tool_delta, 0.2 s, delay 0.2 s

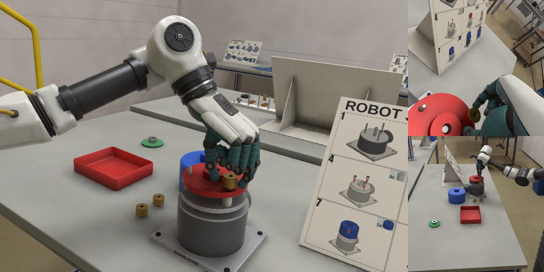R 58 235 477, 0 100 -1, 92 0 -40, 18, tips 15 24 124, 15 70 125, 7 44 74, -10 41 65, -21 39 59. Base. Camera 387, 3 33 94, 100 -8 0

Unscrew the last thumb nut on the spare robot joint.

R500500500500500500494t500505500i500495500m500500500r500500500l500500500 B500500500
